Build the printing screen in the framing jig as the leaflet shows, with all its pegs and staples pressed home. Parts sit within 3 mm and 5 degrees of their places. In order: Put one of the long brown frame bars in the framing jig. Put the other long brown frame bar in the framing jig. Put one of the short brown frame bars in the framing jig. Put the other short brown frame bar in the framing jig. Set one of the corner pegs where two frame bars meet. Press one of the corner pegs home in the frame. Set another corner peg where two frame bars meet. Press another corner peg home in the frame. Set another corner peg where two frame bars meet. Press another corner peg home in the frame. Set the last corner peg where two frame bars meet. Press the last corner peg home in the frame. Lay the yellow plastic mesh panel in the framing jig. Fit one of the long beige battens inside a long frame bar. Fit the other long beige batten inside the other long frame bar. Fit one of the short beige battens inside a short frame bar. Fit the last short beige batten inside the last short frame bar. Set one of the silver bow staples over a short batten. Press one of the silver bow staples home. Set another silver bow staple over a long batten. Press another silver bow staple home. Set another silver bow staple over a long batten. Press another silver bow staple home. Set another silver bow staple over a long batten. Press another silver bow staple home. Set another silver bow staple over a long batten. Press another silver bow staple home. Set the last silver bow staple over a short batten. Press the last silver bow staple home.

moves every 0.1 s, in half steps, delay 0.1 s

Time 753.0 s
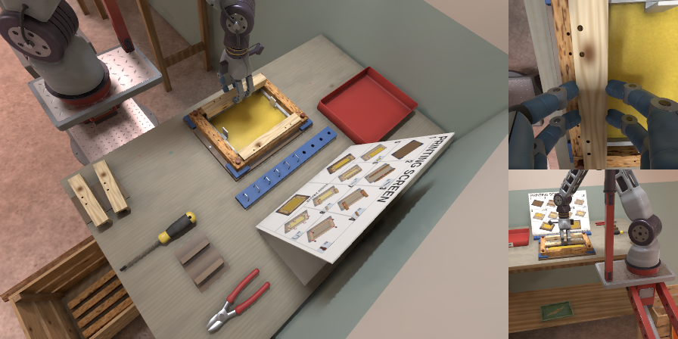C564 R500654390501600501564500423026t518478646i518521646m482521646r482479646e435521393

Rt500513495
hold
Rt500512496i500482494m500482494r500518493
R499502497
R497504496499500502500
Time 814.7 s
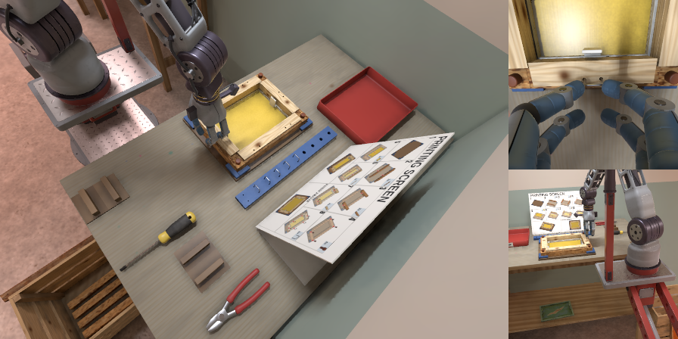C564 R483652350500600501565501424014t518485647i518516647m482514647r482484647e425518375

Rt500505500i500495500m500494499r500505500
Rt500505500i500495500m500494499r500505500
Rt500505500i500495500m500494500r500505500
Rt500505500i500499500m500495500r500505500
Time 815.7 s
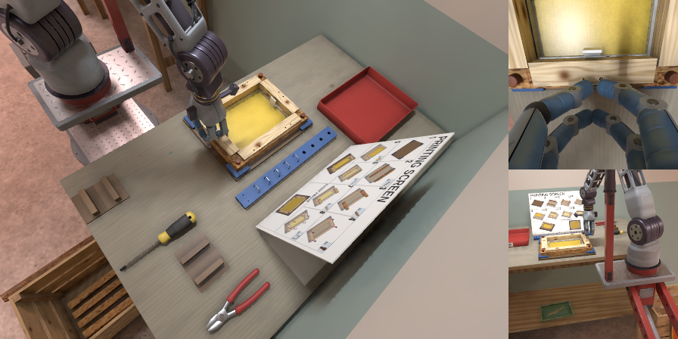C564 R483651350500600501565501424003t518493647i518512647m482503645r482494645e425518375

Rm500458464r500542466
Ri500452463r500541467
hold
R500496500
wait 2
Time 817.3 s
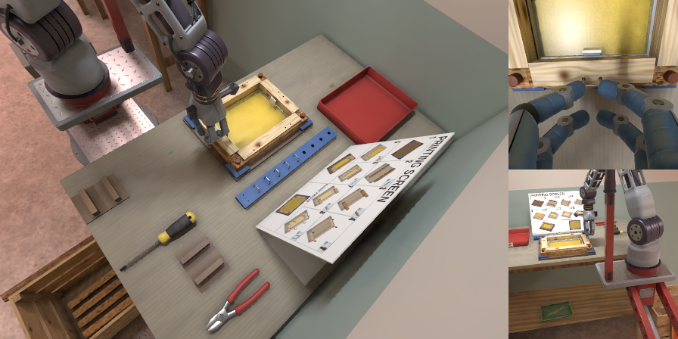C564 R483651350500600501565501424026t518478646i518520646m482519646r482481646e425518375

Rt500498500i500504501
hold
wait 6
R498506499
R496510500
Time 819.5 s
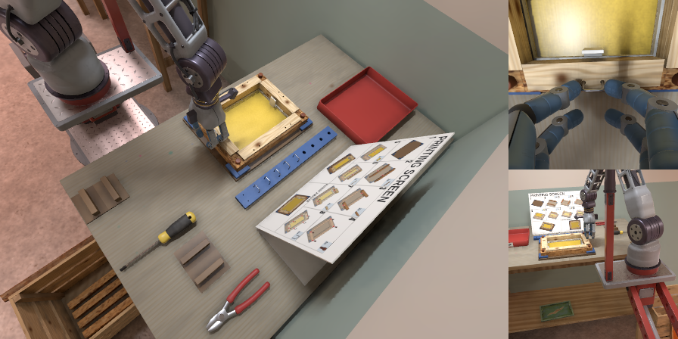C564 R482655350500600501565501424023t518480646i518520647m482520646r482481647e428519374

Rt500506498i500489496m500491497r500510497
hold
Rt500506499i500490497m500495499
Ri500490497
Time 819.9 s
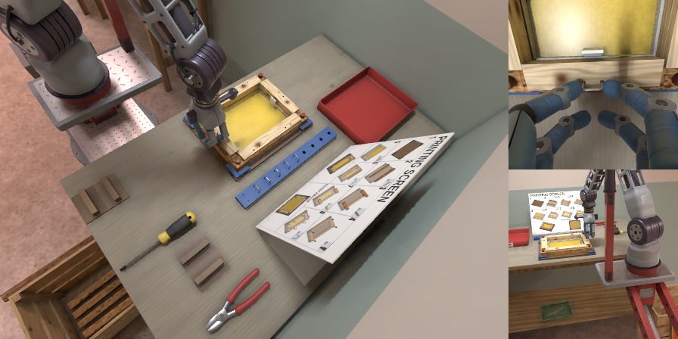C564 R482655350500600501565501424020t518482646i518518646m482511644r482490644e428519374

Rt500504499i500493498m500501501r500498501
Rt500502499i500495499m500504501r500496501
Rm500504501
hold
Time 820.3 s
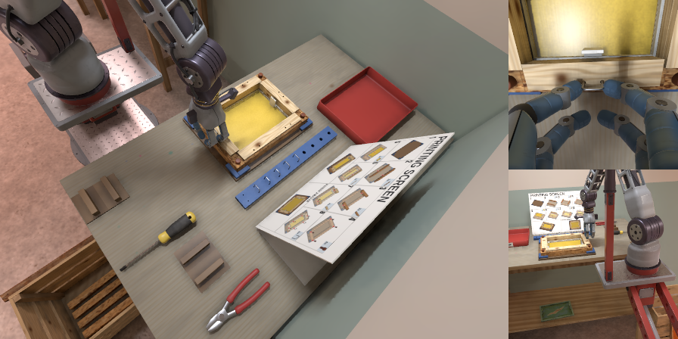C564 R482655350500600501565501424021t518481646i518518647m482513645r482488645e428519374

hold
R500502500
R501504498
hold
R500504500
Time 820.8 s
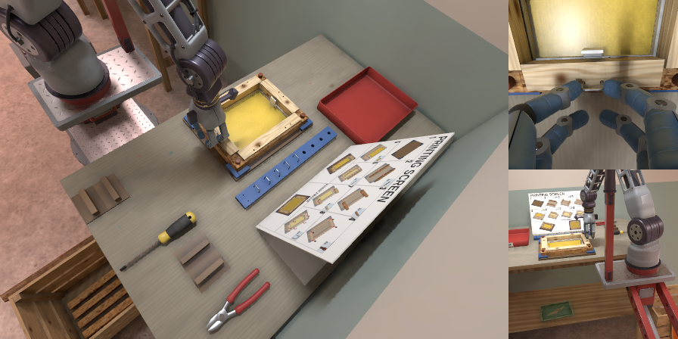C564 R482655350500600501565501424020t518481646i518518646m482514645r482487645e428520374

R500504500
R500504500t500504499i500494498m500499500r500501500
R500504500t500505499i500493498m500498500r500502500
Ri500492498m500497499r500503499
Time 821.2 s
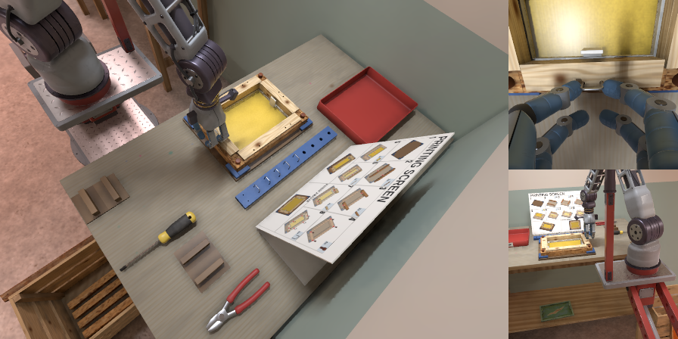C564 R482656350500600501565501424020t518481646i518517646m482513645r482488645e428520374

R500504500t500506498i500491497m500496498r500504498
Rt500505498i500493497m500498499r500502499
Rt500504499i500495499m500501501r500499501
Ri500500501m500503502r500497502
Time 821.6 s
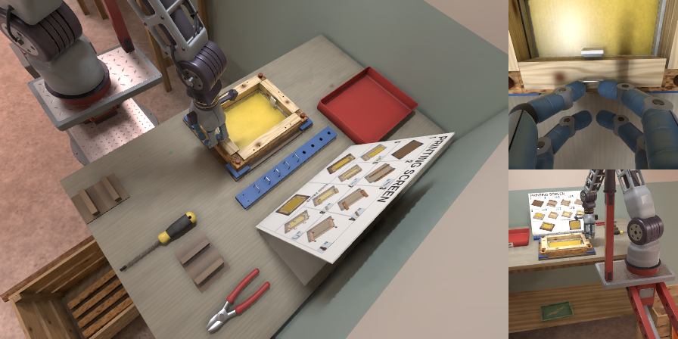C564 R482656350500600501565501424009t518486645i518511644m482511644r482490644e428520374

R500500500t500499501i500502501r500496501
Ri500503501m500502501r500497501
Rt500499501m500502501r500497501
Rt500497501i500504501m500504501r500496501
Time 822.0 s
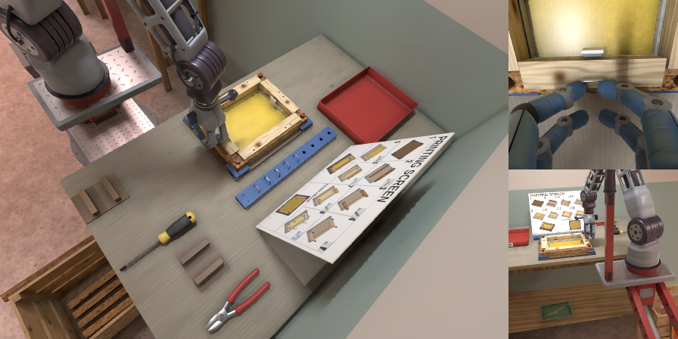C564 R482656350500600501565501424013t518485646i518514645m482514646r482486645e428520374

Rt500494501i500507501m500507501r500493501
Rt500492501i500509501m500509501r500491501
Rt500494500
Rm500504500
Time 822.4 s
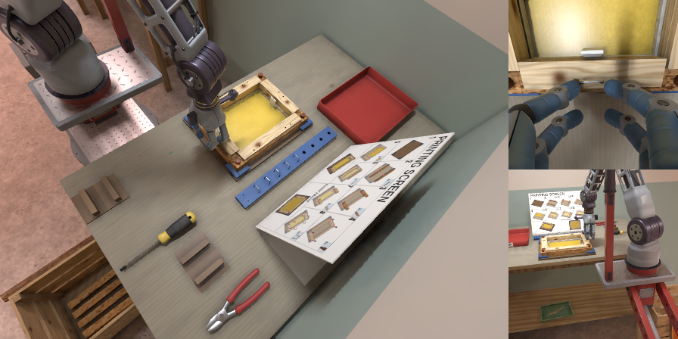C564 R482656350500600501565501424029t518477647i518522646m482522647r482478647e428520374

Ri500502500
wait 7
R500502500
R499506502
R499506502
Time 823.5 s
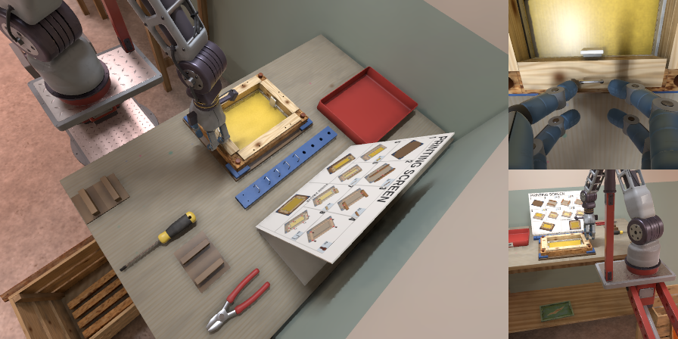C564 R482657350500600501565500424032t518476646i518524646m482524647r482476647e429520374

R499506502
hold
Ri500500501
hold
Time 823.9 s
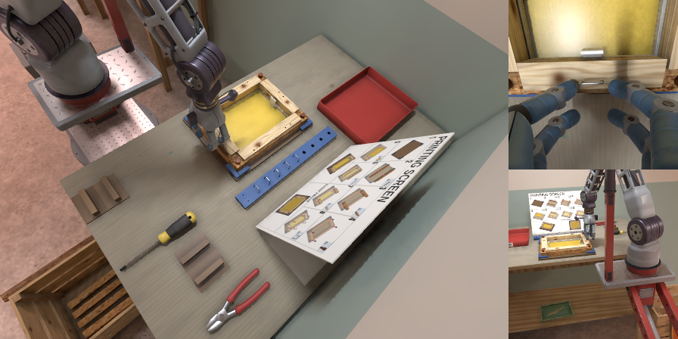C564 R482657350500600501565500424032t518476646i518524646m482524647r482476647e428520374

hold
hold
R498506499
Rt500500501
hold
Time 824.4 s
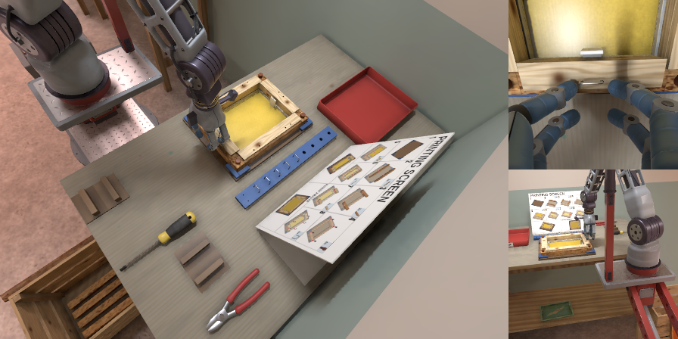C564 R482657349501600500565500424031t518476646i518523646m482524647r482476647e428520374

R498506499
Ri500501501
hold
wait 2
R498506499
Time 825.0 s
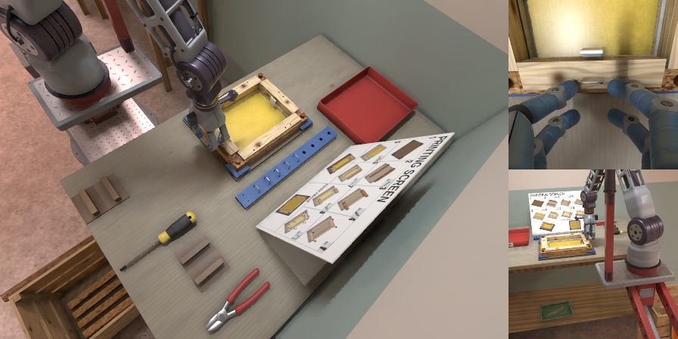C564 R482657349500600501565500424031t518476647i518523646m482524647r482476647e428520373

R496506498i500502501
R496504498t500500499
hold
hold
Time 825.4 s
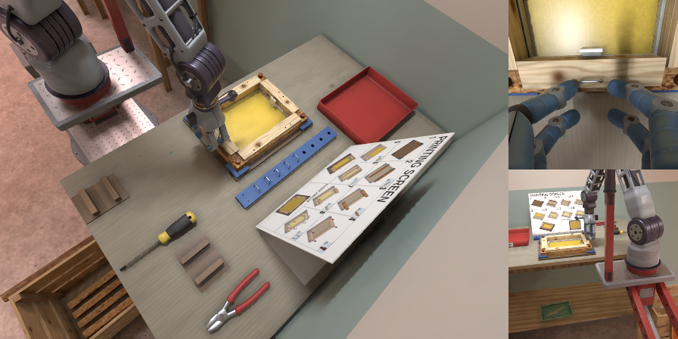C564 R482657349500600501565500424031t518476646i518523646m482524647r482476647e428520373

Ri500503501
hold
hold
hold
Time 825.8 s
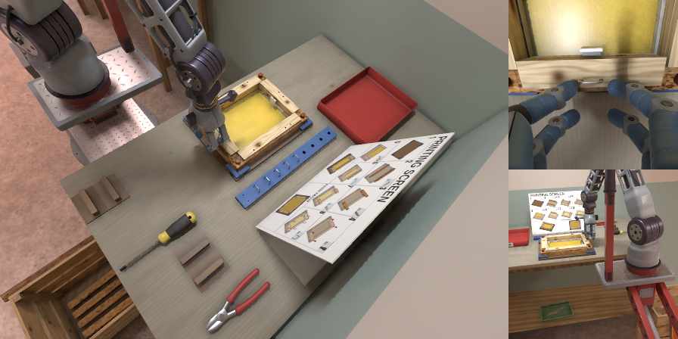C564 R482657349500600501565500424031t518476646i518523646m482524647r482476647e428520373

R506498505t500496500i500508501m500504500r500496500
R514492512i500509501
R522492518
R525496522i500500499r500498500
R526498523i500497499
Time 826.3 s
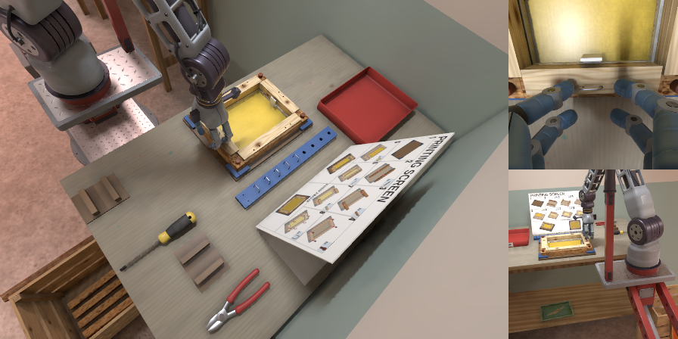C564 R485655352500600501565500424043t518472646i518531647m482527647r482473647e430520375

R526498523
R526500523
R526502523
R526502523
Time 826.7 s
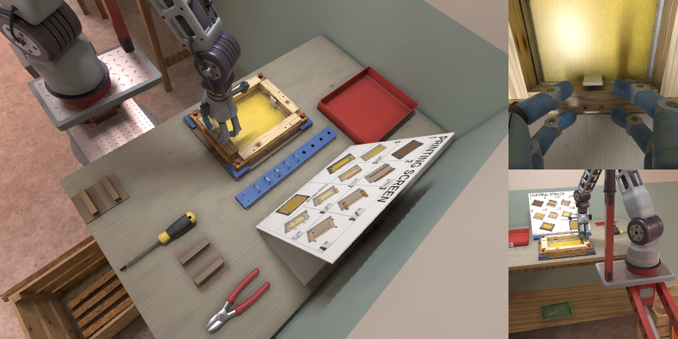C564 R491655357500600501565501424040t518472646i518528646m482528647r482472647e433522377

R525504522
R518510516
R514518512
R507518508
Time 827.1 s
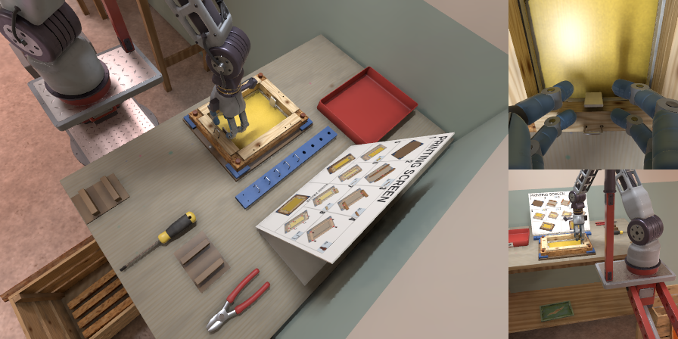C564 R495657361500600500565501424040t518472646i518528646m482527646r482472647e436523379

R503520504
R497520501m500501501
Rr500501501
hold
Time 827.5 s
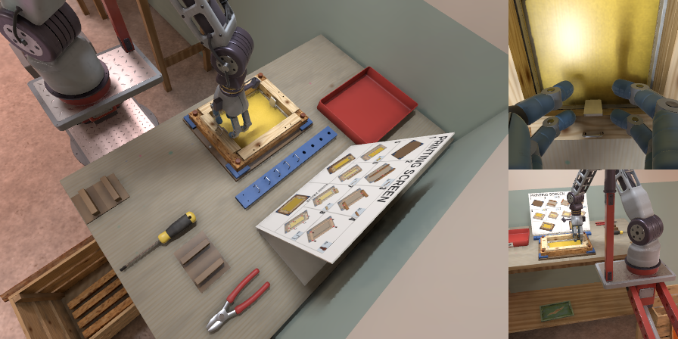C564 R497657362500600500565500424040t518472646i518528646m482527645r482471646e437524379

hold
R496514500m500502502r500501502
R496508500
R496506500m500502502r500501502
R496502498501500498500
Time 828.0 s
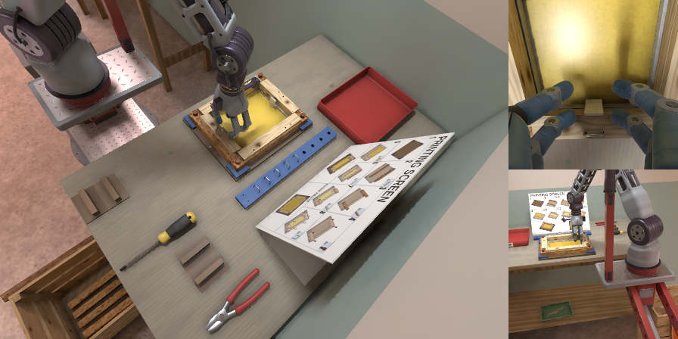C564 R497657362499600500565500424040t518472646i518528646m482528646r482472647e437524379

R498498499
R498496499
R500492500
R499490502m500499499r500500499
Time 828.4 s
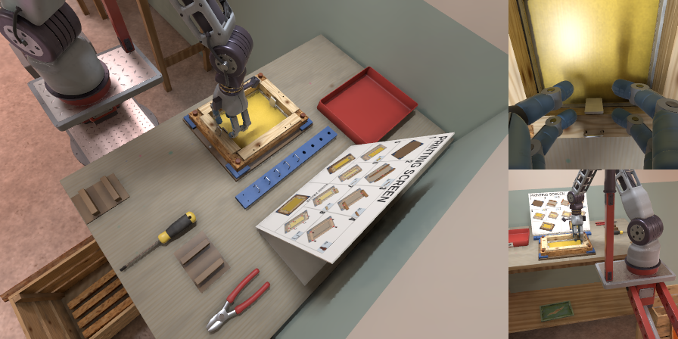C564 R496656362500600500565500424040t518472646i518528646m482529648r482472648e436523379

hold
hold
hold
R499486497
R496474495
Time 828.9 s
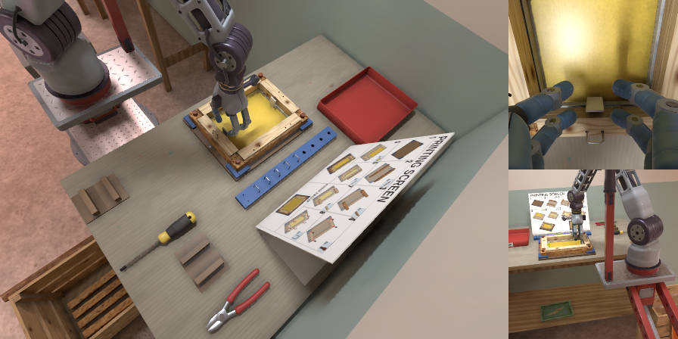C564 R496655362500600500565500424040t518472646i518528646m482528647r482473647e434522380

R491472491
R487482486
R489490490
hold
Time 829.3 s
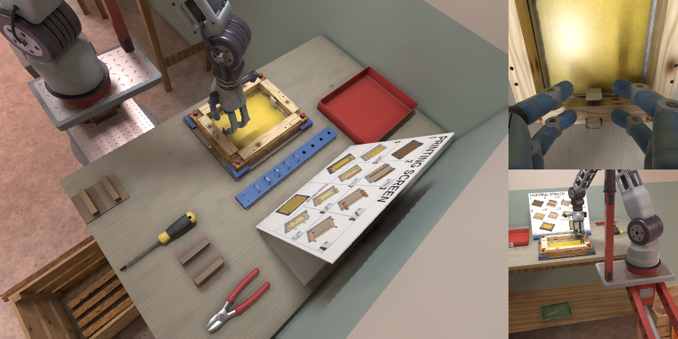C564 R494650360500600500565500424040t518472646i518528646m482528647r482473647e431520380

hold
hold
R491500491t500502500i500497500m500497500r500504500
R480502483t500504500i500495500m500495500r500505500
R474500477m500495500r500505500
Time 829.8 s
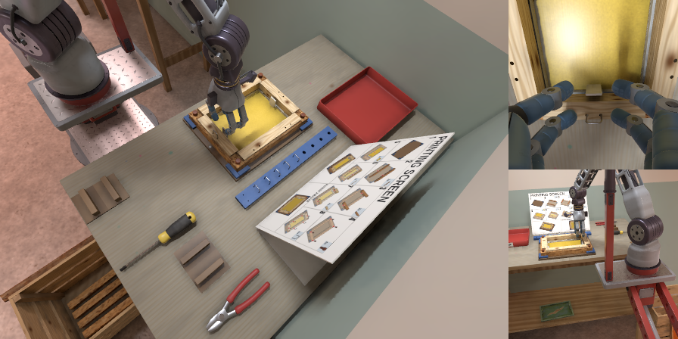C564 R493650358500600500565500424038t518473646i518527646m482526647r482474647e429520379

R473500479t500504500i500495500m500495500r500505500
R473500479t500504500i500495500m500495500r500505500
R475500478t500504500m500495500r500505500
R475500478t500504500i500495500m500495500r500505500
